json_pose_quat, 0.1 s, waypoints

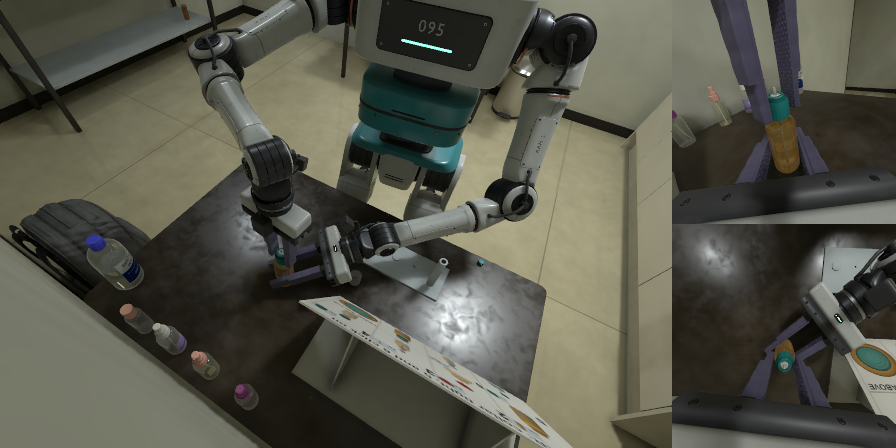R 524 -140 110, 0 0 -100, 24 97 0, 37. L 537 -156 36, 54 -79 -30, -83 -57 0, 41. Base. Camera 828 73 695, -58 -19 -79, -38 92 6
{"right": {"position": [0.524, -0.140, 0.110], "rotation": [0.001, -0.122, -0.993, -0.002], "gripper": 0.037}, "left": {"position": [0.537, -0.156, 0.036], "rotation": [0.274, 0.714, -0.377, 0.522], "gripper": 0.041}, "base": [0.000, 0.000, 0.000]}

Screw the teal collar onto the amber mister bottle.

{"right": {"position": [0.525, -0.140, 0.110], "rotation": [0.000, -0.125, -0.992, -0.002], "gripper": 0.024}, "left": {"position": [0.537, -0.155, 0.036], "rotation": [0.271, 0.719, -0.380, 0.516], "gripper": 0.035}, "base": [0.000, 0.000, 0.001]}
